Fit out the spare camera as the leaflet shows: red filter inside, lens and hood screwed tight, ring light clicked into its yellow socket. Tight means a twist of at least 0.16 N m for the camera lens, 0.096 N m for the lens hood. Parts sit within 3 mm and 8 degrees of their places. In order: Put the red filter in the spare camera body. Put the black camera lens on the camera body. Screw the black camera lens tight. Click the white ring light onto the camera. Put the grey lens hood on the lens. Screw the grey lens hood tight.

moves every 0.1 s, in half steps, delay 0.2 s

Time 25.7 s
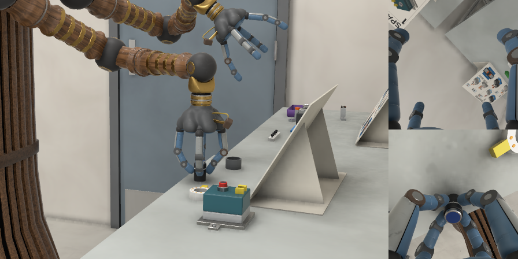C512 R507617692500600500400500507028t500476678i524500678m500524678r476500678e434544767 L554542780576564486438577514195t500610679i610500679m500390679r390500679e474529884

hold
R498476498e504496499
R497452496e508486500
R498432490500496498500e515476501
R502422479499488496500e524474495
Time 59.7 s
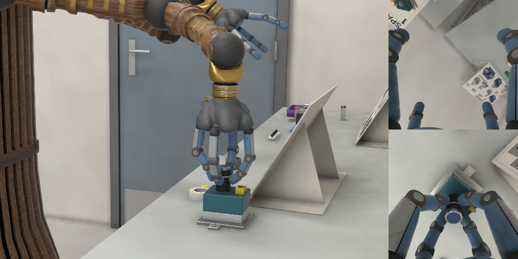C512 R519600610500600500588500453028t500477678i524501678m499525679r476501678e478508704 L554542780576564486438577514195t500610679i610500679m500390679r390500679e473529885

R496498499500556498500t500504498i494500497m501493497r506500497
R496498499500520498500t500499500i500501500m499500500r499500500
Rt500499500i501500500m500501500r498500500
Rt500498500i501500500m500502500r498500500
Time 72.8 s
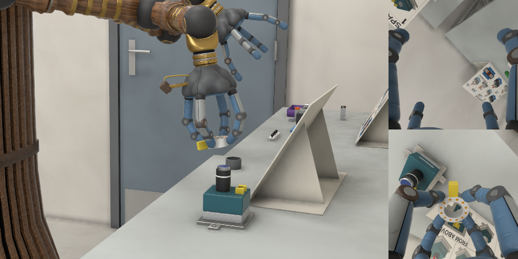C512 R516584637516598494534500594049t500466677i535500678m500535677r466500678e467511739 L554542780576564486438577514195t500610679i610500679m500390679r390500679e474529885

R501476475487420509500
R501476473489420508500
R501476473492420510500e512514461
R500476471492420510500e512514459
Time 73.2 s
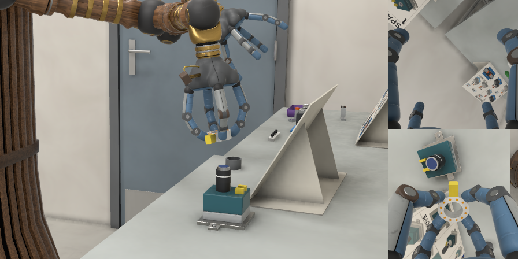C512 R517579632514599494472510595049t500466677i534500678m500535677r466500678e469514734 L554542780576564486438577515195t500610679i610500679m500390679r390500679e474529885

R500476469494420509500e512508459
R500474467496420509500e513504454
R500476467496420509500
R501474465498420509500
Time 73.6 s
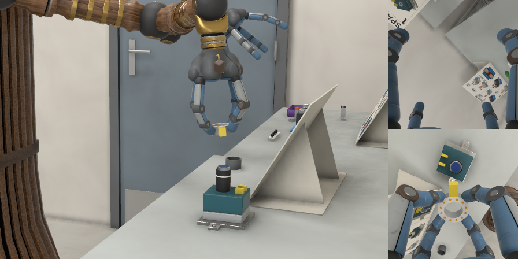C512 R518574626510599495420511559049t500466677i534500678m500535677r466500678e472516725 L554542780576564486438577515195t500610679i610500679m500390679r390500679e474529885

R503474463500420508500
R502474461500424508500e516466450
R502476461501432506500e515458454
R503476465501444504500
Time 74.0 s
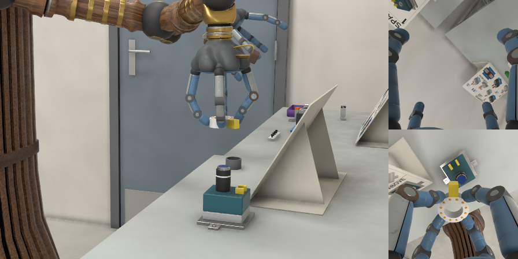C512 R518568619504600498400504501049t500466677i534500678m500535677r466500678e475516714 L554542780576564486438577514195t500610679i610500679m500390679r390500679e474529885

R502482469500460502500
R500488478500476502500
R498494490500490500500
hold
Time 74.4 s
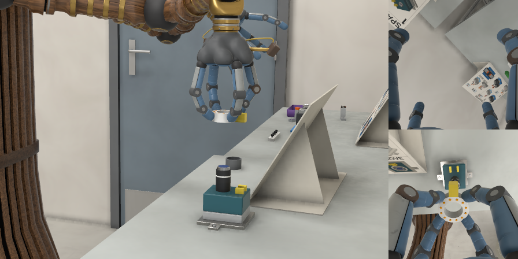C512 R519563611501600500409501458049t500466677i534500678m500535677r466500678e477509705 L554542780576564486438577514195t500610679i610500679m500390679r390500679e473529885

hold
hold
hold
hold
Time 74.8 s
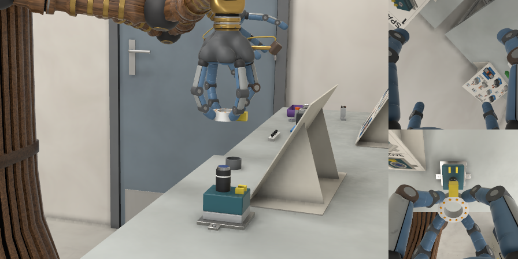C512 R520563610501600500411500454049t500466677i534500678m500535677r466500678e477509704 L554542780576564486438577514195t500610679i610500679m500390679r390500679e473529885

R498500498
R498500498
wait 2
R496518499500498500500
R496540499
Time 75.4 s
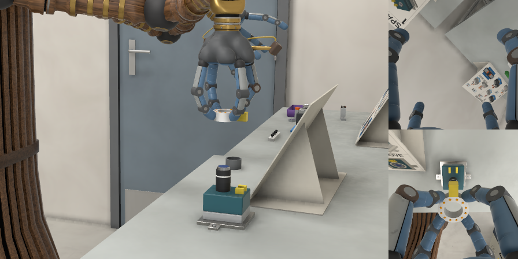C512 R520563610501600500411500454049t500466677i534500678m500535677r466500678e477509704 L554542780576564486438577514195t500610679i610500679m500390679r390500679e473529885

R496556499
R496564499502500500500
R496568499
R496564499500500500500
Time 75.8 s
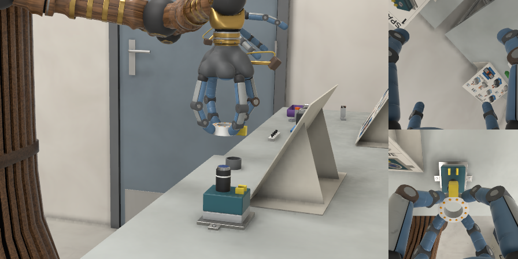C512 R519573610500600500412500453049t500466677i534500678m500535677r466500678e477513705 L554542780576564486438577514195t500610679i610500679m500390679r390500679e473529885

R496552501
R498542498
R498530498
R496522499
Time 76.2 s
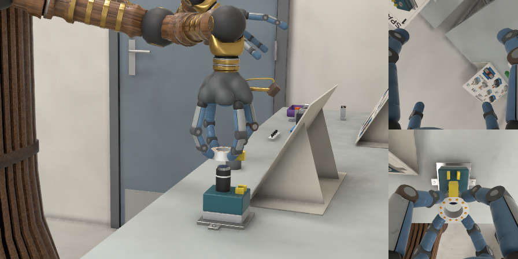C512 R519586610500600501412500453049t500466677i534500678m500535677r466500678e475520704 L554542780576564486438577515195t500610679i610500679m500390679r390500679e473529885

R496512499
hold
hold
hold
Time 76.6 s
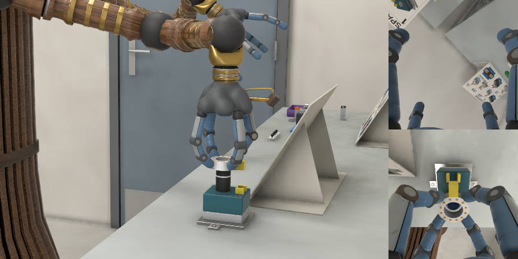C512 R519591610500600500412500453049t500466677i534500678m500535677r466500678e475523704 L554542780576564486438577514195t500610679i610500679m500390679r390500679e473529885

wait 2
R500500498
R500504498
R498510498
R496514501
R498518500
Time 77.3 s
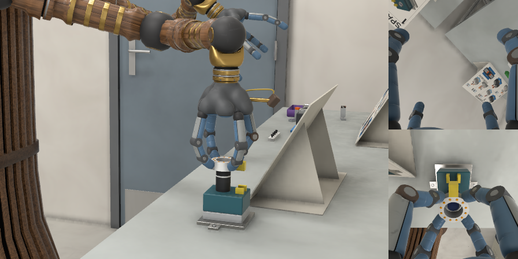C512 R519592610500600500412500453049t500466677i534500678m500535677r466500678e475523704 L554542780576564486438577514195t500610679i610500679m500390679r390500679e473529885

R498522498
R497524496
R498524498e494520493
R496522499i461499476r538499478
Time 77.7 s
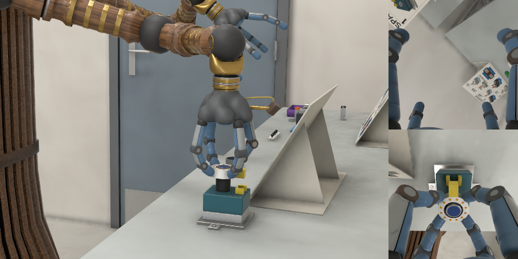C512 R519596610500600501412500453049t500466677i534500678m500535677r466500678e474525704 L554542780576564486438577514195t500610679i610500679m500390679r390500679e473529885

R496518499
R498512498
R498512498
R498512498
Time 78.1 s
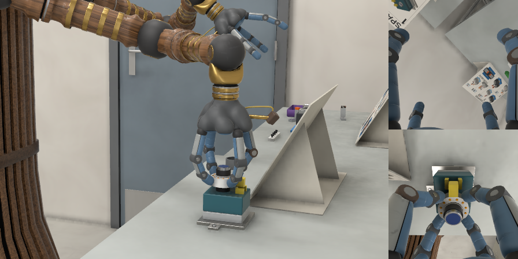C512 R519601610500600500412500453049t500466677i534500678m500535677r466500678e473528703 L554542780576564486438577515195t500610679i610500679m500390679r390500679e473529885

R498512498
R498512500
R498510500
R498512498
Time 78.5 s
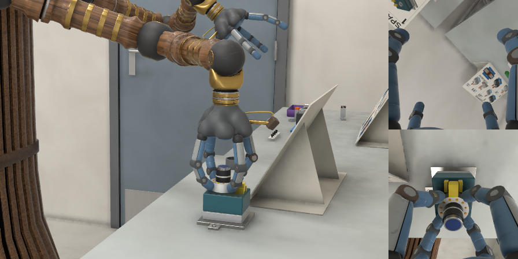C512 R519604610500600500412500453049t500466677i534500677m500535677r466500678e473529703 L554542780576564486438577514195t500610679i610500679m500390679r390500679e473529885

R498514498
R498516498
hold
Ri462500478m500462478r539500477
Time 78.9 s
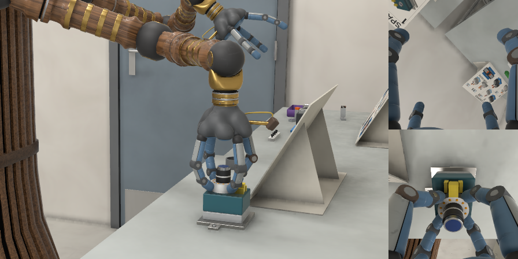C512 R519604610500600500412500453049t500466677i534500677m500535677r466500678e473530703 L554542780576564486438577514195t500610679i610500679m500390679r390500679e473529885

hold
hold
R496518499
R496520499
hold
R498520498
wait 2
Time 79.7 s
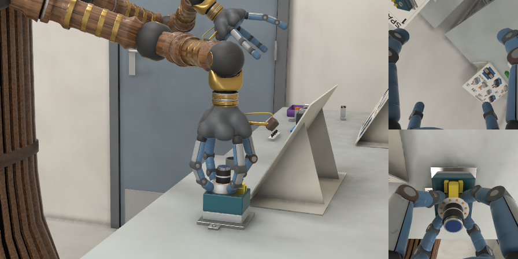C512 R519604610500600500412500453049t500466677i534500677m499535677r466500678e473530703 L554542780576564486438577514195t500610679i610500679m500390679r390500679e474529884

R498506498
R498496498
R498494498
hold
hold
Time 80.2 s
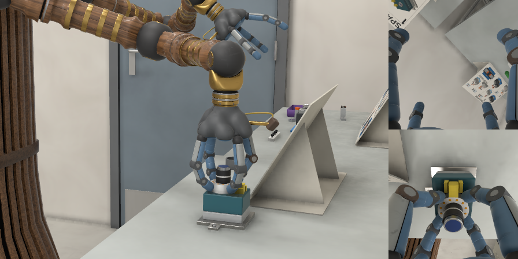C512 R519604610500600501412500453049t500466677i534500677m499535677r466500678e473530703 L555542780576564486438577515195t500610679i610500679m500390679r390500679e474529884

R496496501
hold
hold
hold
